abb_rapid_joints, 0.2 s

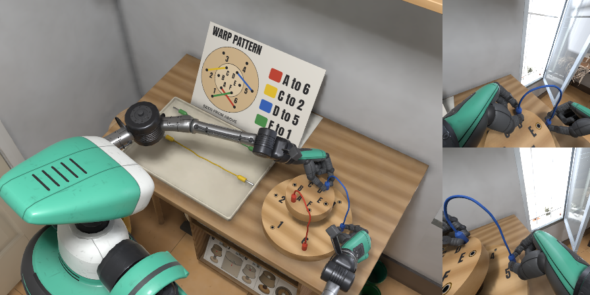R joints 94 90 -90 105 -88 22 -123, 593 -361 89, 35 67 -65, 89 -45 1, 2, tips 16 35 125, 16 59 126, 7 45 62, -10 43 56, -22 41 51. L joints 109 -5 -91 59 74 -41 78, 629 -261 166, -5 -63 -78, -99 14 -4, 2, tips 16 -35 124, 16 -58 126, 7 -45 62, -10 -43 55, -22 -42 51. Torso joints 157. Base. Camera -52 -639 1356, 38 45 -80, 72 -69 -5
T_ROB_R: MoveAbsJ [94.5,89.8,-90.4,105.5,-87.9,21.8,-123.3], vmax, fine, tool0;
T_ROB_R: g_MoveTo 1.8;
T_ROB_R: Set_thumb [16.1,35.0,124.7];
T_ROB_R: Set_index [16.3,59.0,126.1];
T_ROB_R: Set_middle [6.7,44.7,62.4];
T_ROB_R: Set_ring [-10.0,43.2,55.6];
T_ROB_R: Set_little [-21.7,41.4,50.9];
T_ROB_L: MoveAbsJ [109.5,-4.6,-91.1,59.1,74.3,-41.4,78.0], vmax, fine, tool0;
T_ROB_L: g_MoveTo 1.6;
T_ROB_L: Set_thumb [15.7,-35.0,123.9];
T_ROB_L: Set_index [16.3,-58.2,125.9];
T_ROB_L: Set_middle [6.7,-44.9,62.2];
T_ROB_L: Set_ring [-9.9,-43.5,55.3];
T_ROB_L: Set_little [-22.1,-42.2,50.7];
Set_torso [157.3];
Set_base [0.0,0.0,0.0];

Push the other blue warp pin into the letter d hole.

T_ROB_R: MoveAbsJ [94.5,89.8,-90.4,105.5,-88.0,21.8,-123.2], vmax, fine, tool0;
T_ROB_R: g_MoveTo 0.0;
T_ROB_R: Set_thumb [17.8,50.0,119.7];
T_ROB_R: Set_index [18.1,45.2,121.1];
T_ROB_R: Set_middle [6.6,44.8,62.4];
T_ROB_R: Set_ring [-10.4,42.7,55.6];
T_ROB_R: Set_little [-21.3,41.4,50.8];
T_ROB_L: MoveAbsJ [109.5,-4.5,-91.0,59.2,74.4,-41.5,77.9], vmax, fine, tool0;
T_ROB_L: g_MoveTo 0.8;
T_ROB_L: Set_thumb [15.8,-35.0,122.9];
T_ROB_L: Set_index [15.3,-59.3,125.9];
T_ROB_L: Set_middle [6.7,-44.9,63.3];
T_ROB_L: Set_ring [-9.9,-43.6,55.0];
T_ROB_L: Set_little [-21.7,-42.3,50.9];
Set_base [0.2,0.0,0.0];
